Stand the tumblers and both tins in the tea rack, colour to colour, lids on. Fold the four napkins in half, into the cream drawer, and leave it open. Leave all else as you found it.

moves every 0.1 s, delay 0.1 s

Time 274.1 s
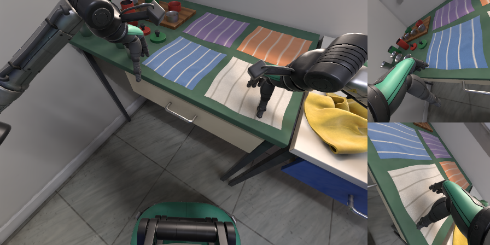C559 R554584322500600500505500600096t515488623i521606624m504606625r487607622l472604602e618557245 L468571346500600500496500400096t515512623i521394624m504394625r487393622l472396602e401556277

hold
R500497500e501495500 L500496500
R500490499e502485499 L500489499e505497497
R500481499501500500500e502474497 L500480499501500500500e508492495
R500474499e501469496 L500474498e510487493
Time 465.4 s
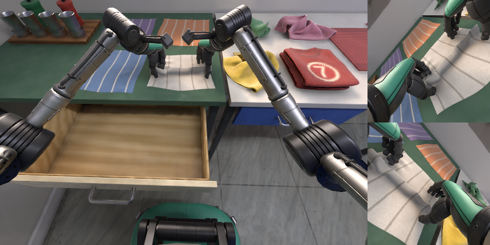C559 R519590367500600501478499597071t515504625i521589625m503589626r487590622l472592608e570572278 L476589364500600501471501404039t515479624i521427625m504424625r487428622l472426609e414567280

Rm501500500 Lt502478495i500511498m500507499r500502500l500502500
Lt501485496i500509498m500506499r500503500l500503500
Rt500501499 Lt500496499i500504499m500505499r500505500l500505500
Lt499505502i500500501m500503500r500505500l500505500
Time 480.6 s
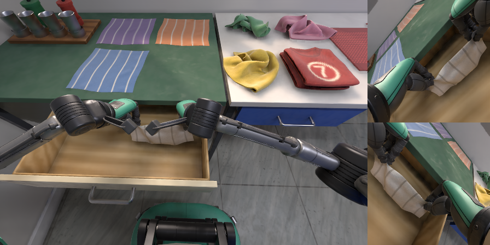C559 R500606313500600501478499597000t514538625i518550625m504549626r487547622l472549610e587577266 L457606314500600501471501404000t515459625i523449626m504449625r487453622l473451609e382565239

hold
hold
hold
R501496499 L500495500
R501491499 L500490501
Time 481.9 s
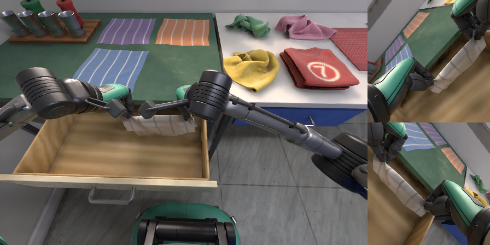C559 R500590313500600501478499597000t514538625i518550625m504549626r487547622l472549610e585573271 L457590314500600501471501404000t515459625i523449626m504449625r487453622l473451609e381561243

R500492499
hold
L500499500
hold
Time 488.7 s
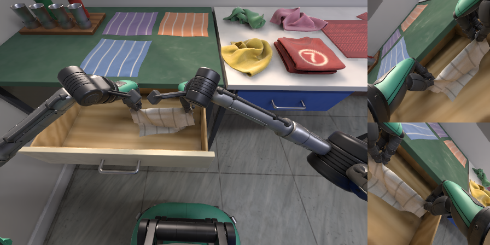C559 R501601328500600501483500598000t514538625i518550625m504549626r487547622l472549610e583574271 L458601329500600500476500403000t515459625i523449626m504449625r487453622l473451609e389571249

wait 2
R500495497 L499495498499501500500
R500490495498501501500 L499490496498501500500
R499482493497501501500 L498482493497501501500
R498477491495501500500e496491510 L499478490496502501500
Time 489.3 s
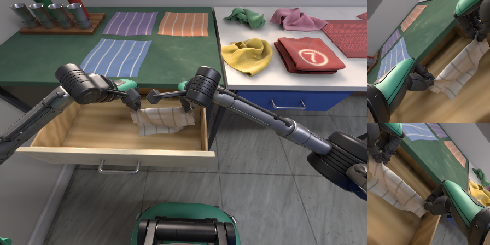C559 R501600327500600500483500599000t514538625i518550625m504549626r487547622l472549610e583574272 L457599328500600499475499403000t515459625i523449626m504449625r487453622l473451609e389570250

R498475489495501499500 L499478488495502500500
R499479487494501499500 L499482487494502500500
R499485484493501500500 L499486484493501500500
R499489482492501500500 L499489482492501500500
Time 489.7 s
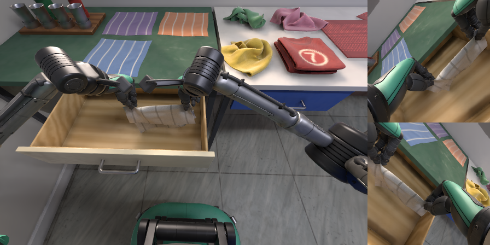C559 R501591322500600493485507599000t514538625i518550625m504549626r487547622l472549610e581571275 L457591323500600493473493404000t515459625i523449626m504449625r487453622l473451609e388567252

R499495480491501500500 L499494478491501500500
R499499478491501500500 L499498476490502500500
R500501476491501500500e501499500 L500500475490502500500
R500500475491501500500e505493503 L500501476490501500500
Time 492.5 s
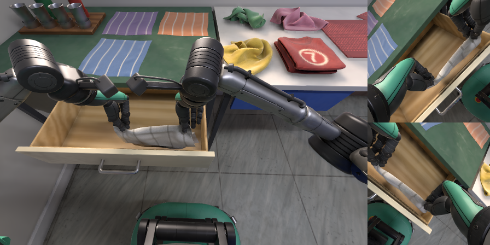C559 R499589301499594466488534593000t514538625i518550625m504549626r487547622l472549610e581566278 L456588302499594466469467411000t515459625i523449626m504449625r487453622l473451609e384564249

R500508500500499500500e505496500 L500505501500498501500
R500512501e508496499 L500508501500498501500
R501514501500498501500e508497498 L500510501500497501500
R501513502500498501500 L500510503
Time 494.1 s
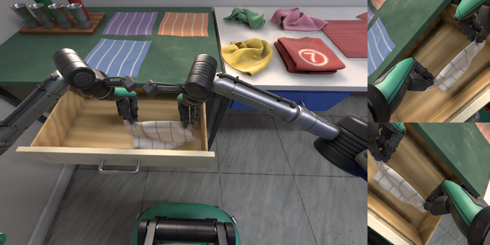C559 R500603313499594466484534593000t514538625i518550625m504549626r487547622l472549610e583566277 L456600316498594465474466410000t515459625i523449626m504449625r487453622l473451609e391570254

R500503509 L501504510
L501502506
R501500502
R500499500
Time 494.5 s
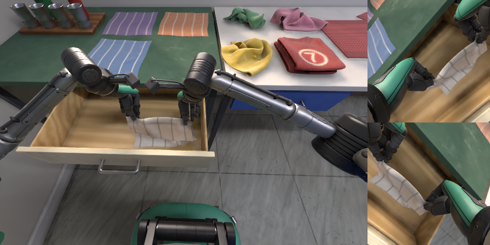C559 R500604317499594466484534593000t514538625i518550625m504549626r487547622l472549610e582566277 L457602320498594465474466410000t515459625i523449626m504449625r487453622l473451609e393571256

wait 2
L500500500
L500500499
R500500499 L500500495
L500500491
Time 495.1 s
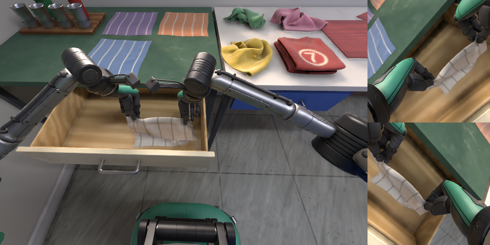C559 R500604317499594466484534593000t514538625i518550625m504549626r487547622l472549610e582566277 L457602320498594465474466409000t515459625i523449626m504449625r487453622l473451609e393571256

R500499498 L499499488
R500499497 L499499487
R500498496 L500500486
R500499496 L500500486
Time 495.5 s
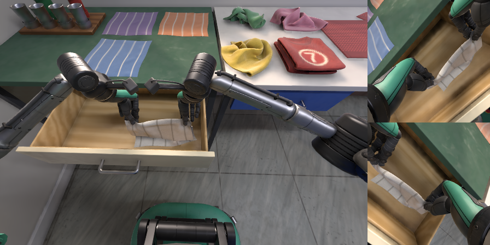C559 R500604316499594466484534593000t514538625i518550625m504549626r487547622l472549610e583566277 L457602314498594466474466409000t515459625i523449626m504449625r487453622l473451609e390570253

R500498497 L500499486
R500499497 L500500487
R501500497 L500503488
R501502497 L500506490
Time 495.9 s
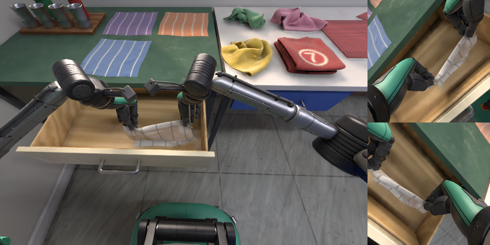C559 R500603315499594466484534593000t514538625i518550625m504549626r487547622l472549610e583566277 L457602310498594466474467409000t515459625i523449626m504449625r487453622l473451609e388569250

L499507493
R500502499 L499506496
L499504498
hold
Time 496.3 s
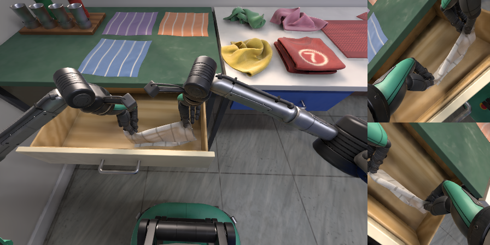C559 R500604314499594466484534593000t514538625i518550625m504549626r487547622l472549610e583567277 L456605307498594466474466409000t515459625i523449626m504449625r487453622l473451609e387569248

hold
hold
hold
hold
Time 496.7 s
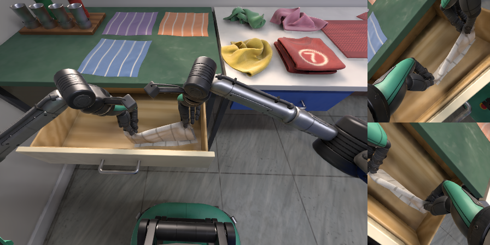C559 R500604314499594466484534593000t514538625i518550625m504549626r487547622l472549610e583567277 L456605307498594466474466409000t515459625i523449626m504449625r487453622l473451609e387569247

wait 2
R501501503 L500501503
R502504506 L501503507
R502507509 L501506511
R501508511 L500507512
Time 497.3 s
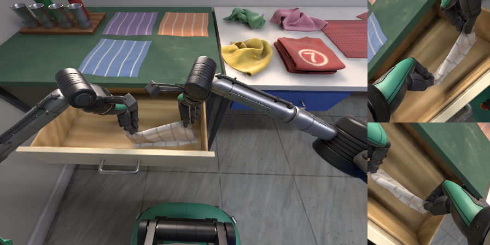C559 R500605315499594466484534593000t514538625i518550625m504549626r487547622l472549610e583567277 L456605308498594466474466409000t515459625i523449626m504449625r487453622l473451609e388569248

R500508512 L501508512
R500509511501500500500e498498502 L501508512
R500510509502500500500 L501509512
R500510508503500500500 L501509512
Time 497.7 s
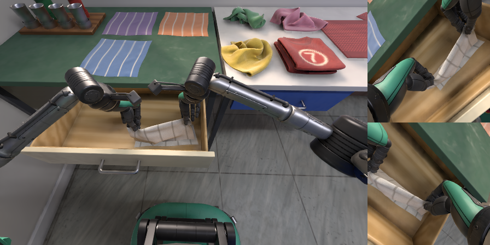C559 R500609320499594466484534593000t514538625i518550625m504549626r487547622l472549610e582567277 L457609313498594465474466410000t515459625i523449626m504449625r487453622l473451609e390572251

R500511507503500500500 L500510512
R500512507503500500500 L500511512
R500512506503500500500 L500512512
R499511507504500500500 L501512512
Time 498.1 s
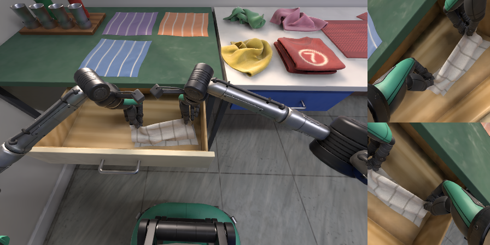C559 R501613323499595469484530594000t514538625i518550625m504549626r487547622l472549610e582568277 L457613318498594465474466410000t515459625i523449626m504449625r487453622l473451609e393573253

R500511508504500500500 L502512511
R501512509503500500500 L502512510
R501513508503500500500 L501513510
R500512507503500500500 L500512510
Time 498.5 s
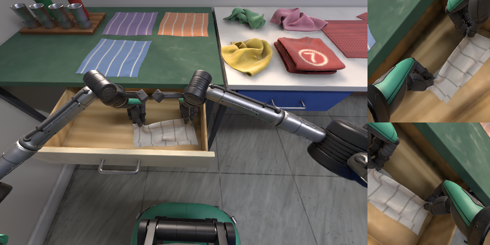C559 R501618326500596474484526595000t514538625i518550625m504549626r487547622l472549610e581569276 L458618323498594465474466410000t515459625i523449626m504449625r487453622l473451609e396575255

R500510505503500500500 L500509507
R500506504 L501505504
hold
hold
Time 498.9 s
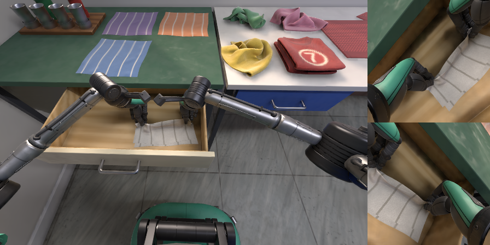C559 R501623329500597477484523596000t514538625i518550625m504549626r487547622l472549610e580570275 L458622326498594465474466410000t515459625i523449626m504449625r487453622l473451609e398577256

L500500500
hold
R500500500
hold
Rt503522491i502487495m501494496r500502500l500502500 Lt502478491i497512495m500505497r500498500l499498500
Rt502508496i502500499m500506499r500508500l498509501 Lt501494496i498500499m499495499r499489501l498491501
Rt501491499i501515501m500514500r500517501l499520501 Lt500512499i499486501m500485500r499477502l498481501
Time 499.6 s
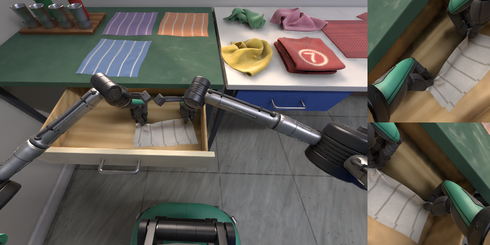C559 R501623329500597477484523596000t515538625i521550626m504549626r487548622l472550610e580570275 L458622326498594466474466409000t515459625i522449626m504449625r487451622l472450609e398577256

Rt500484500i500520501m500516500r500519501l500521500 Lt501518500i500480500m500481501r500484500l500480500
Rt500483501i500519500m500513499r501512500 Lt501519500i500481498m500485500r502492499l501487499
Rt500491500i500510498m500510499r500509499l502506499 Lt500510500i500490499m500493500r501494498l501493499
Ri500503499l501502499 Lt500503500i500497500r500495499l501496500
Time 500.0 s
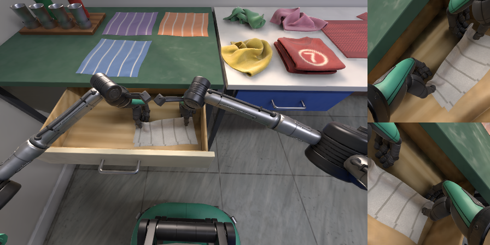C559 R501623329500597477484523596030t515523624i521570626m504567625r488567622l472572610e580570275 L458622326498594465474466409032t515477624i521430625m504430625r488433622l472429609e398577256

Ll501498500
Rl500501500
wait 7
R501496499t500499500i500501500m500501500r500501500l500501500 L499496500t500501500i500499500m500499500r500499500l500499500
R501492498t500497500i500503500m500503500r500503500l500503500 L499492499t500502500i500498500m500498500r500497500l500497500
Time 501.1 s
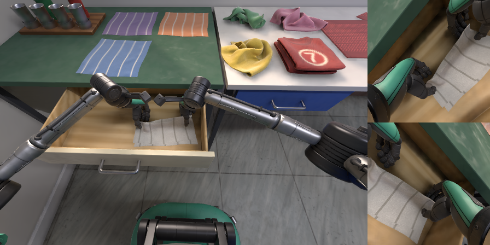C559 R501623329500597477484523596035t515522624i521571625m504571625r487572622l472574609e580570275 L458622326498594466474466409034t515478624i521428626m504429625r487428621l473426609e398577256

R500488496 L499487498t500503500i500498500m500497500
R500486494 L500486497t500502500
R500484494 L501484497
R501484494 L501483496
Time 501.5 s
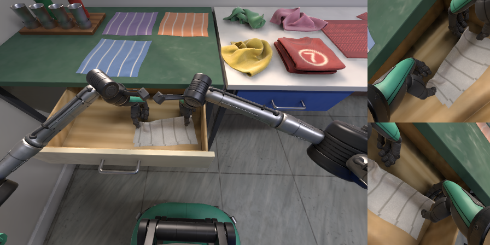C559 R501619328500597477484522596040t515519624i521574626m504574625r487574622l472577609e581570275 L457618326498594466474466409039t515480624i521426626m504426625r487425621l473424609e397576256

R500483494e504493503 L500482496
R499484495 L499483496
R499486496 L499486496
R500489496500500500500 L500489496
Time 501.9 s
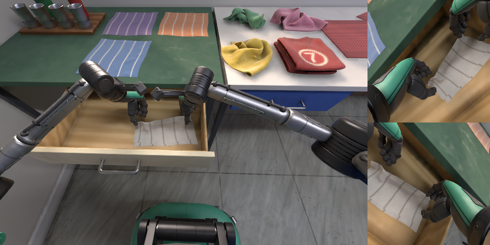C559 R501612326500597477484522596040t515519624i521574626m504574625r487575622l472577609e583567276 L458611324498594466474467409040t515481624i521426626m504426625r487425621l473423609e396574257

hold
L500497500
hold
hold
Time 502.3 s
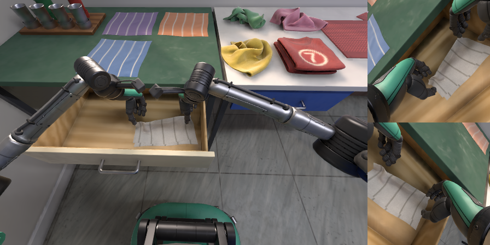C559 R501609325499597478484522596040t515519624i521574626m504574625r487575622l472577609e583567277 L457609323498594466474466409040t515481624i521426626m504426625r487425621l473423609e395573257

hold
L500501495
R500499500 L500504491
L500506487
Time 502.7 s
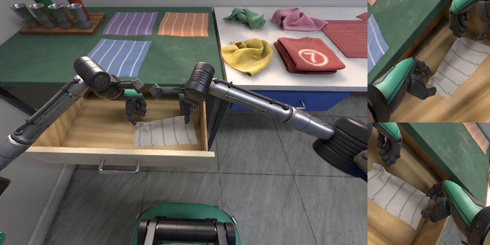C559 R501609325500597477484522596040t515519624i521574626m504574625r487575622l472577609e583567277 L457609322498594466474466409040t515481624i521426626m504426625r487425621l473423609e395573256

L500507485
L501507485
L501507485
L501508486
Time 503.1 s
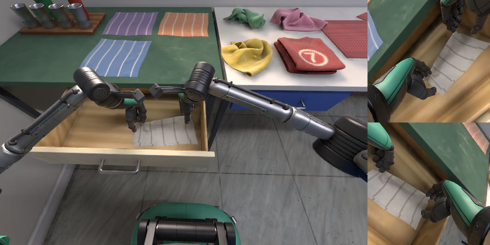C559 R501609325499597477484522596040t515519624i521574626m504574625r487575622l472577609e583567277 L458612316498594466474466409040t515481624i521426626m504426625r487425621l473423609e392573251

L500508488
L500511492
L500514496
L500514499
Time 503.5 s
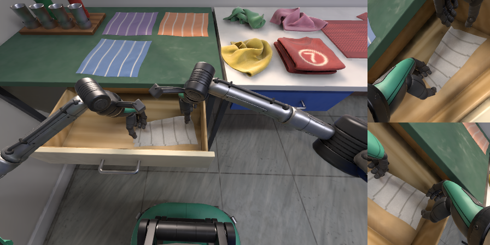C559 R501609325500597477484522596040t515519624i521574626m504574625r487575622l472577609e583567277 L458616312498594466474466409040t515481624i521426626m504426625r487425621l473423609e391573249

L500512502
L499507507
L499503512
L500500515
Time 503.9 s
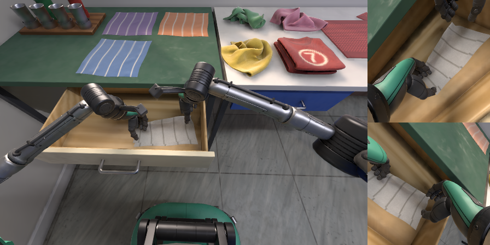C559 R501609325500597477484522596040t515519624i521574626m504574625r487575622l472577609e583567277 L457620314498594465474466410040t515481624i521426626m504426625r487425621l473423609e392575248

L501500516
L501500516
L501500516
L501500516
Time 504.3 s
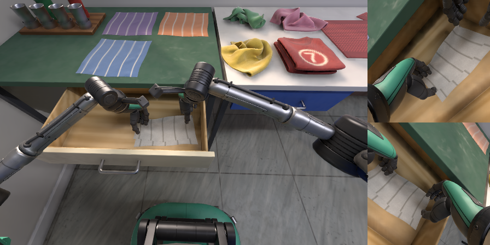C559 R501609325500597477484522596040t515519624i521574626m504574625r487575622l472577609e583567277 L458620320498594465474466410040t515481624i521426626m504426625r487425621l473423609e395576252

L501499516
L500496512
L499493508e500496507
L498489503
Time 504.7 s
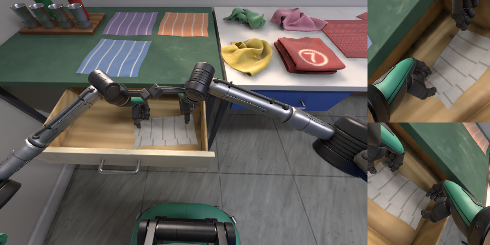C559 R501609325500597477484522596040t515519624i521574626m504574625r487575622l472577609e583567277 L458619326498594465474466410040t515481624i521426626m504426625r487425621l473423609e398577256

L498486499
L500484496
L501483494
L501483493
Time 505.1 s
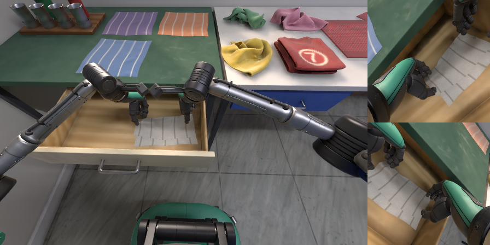C559 R501609325500597477484522596040t515519624i521574626m504574625r487575622l472577609e583567277 L458614326498594466474466409040t515481624i521426626m504426625r487425621l473423609e397575257

L500484493
L499487495
L500490496
hold
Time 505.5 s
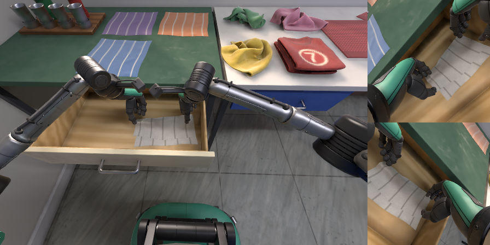C559 R501609325500597477484522596040t515519624i521574626m504574625r487575622l472577609e583567277 L457608323498594466474467409040t515481624i521426626m504426625r487425621l473423609e395573257

hold
L500500499
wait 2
R499501495499500500500t500501500i500499500r500497500l500497500 L499501497t500498500i500502500m500501500r500503500l500502500
R499503491497500500500t500507500i500496500m500499500r500494500l500494500 L499503494t500492499i500505499m500502499r500507500l500506500
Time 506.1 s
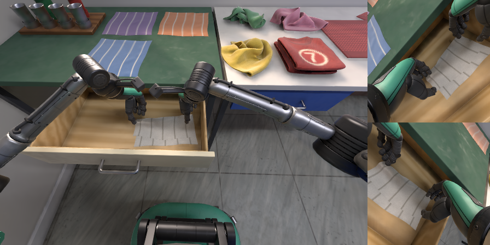C559 R501609325500597477484522596040t515519624i521574626m504574625r487575622l472577609e583567277 L458607323498594466474466409040t515481624i521426626m504426625r487425621l473423609e395573257

R499505486495500500500t500502500i500497500m500498500r500498500l500499500 L498506490t500495500i500506500m500505500r500504500l500504500
R499506485494500501500t500506500i500493500m500493500r500495500l500496500 L498508488t500494500i500505500m500507500r500505500l500506500
R499508484493500501500t500509500m500489500r500495500l500496500 L499510488t500497500i500504500m500510500r500505500l500505500
R500510486494500500500i500494500m500490500r500495500 L500512490t500497500i500505500m500505500l500505500
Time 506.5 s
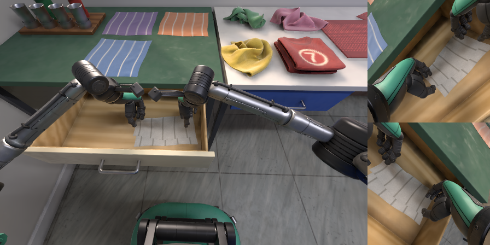C559 R500611320499596472484528595032t515524624i521570626m504571625r487570622l472573610e583568276 L457610319498594466474466409028t515474624i521432626m504431625r487431621l472429609e393573254

R500513489496500500500t500503500i500495500m500495500r500495500l500495500 L500514492t500497500i500505500m500505500r500505500l500505500
R500515491498500500500i500498500m501500500l500495500 L499516494t500497500r500503500l500503500
R499516494t500506498i500495498m500499499 L499517496t499500500i500501500m500501500
R498516495t500500501i500499500m500499500 L500517497t500494498i500504499m500501499
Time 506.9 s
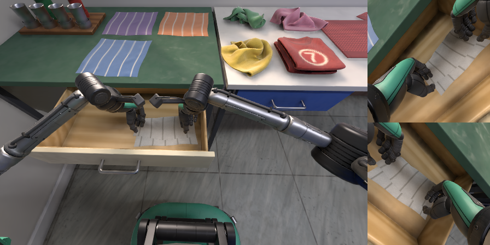C559 R500617314499594466484533593017t515531624i521563625m504563625r487563622l472565610e583571273 L457616316498594465474466409017t515470624i521438625m504438625r487438621l472436609e392574250

R498513496t500501500i500498500 L500513498t500499500i500501500m500501500
R500509497t501508498i499495499m500497500 L500509499t500497500i500502500m500501500
Rt500500501i500501500m500500501 Lt501493499i499504499m500502500
Rt500497501i500502501m500501500 L500501499t500500501i500499500m500499500
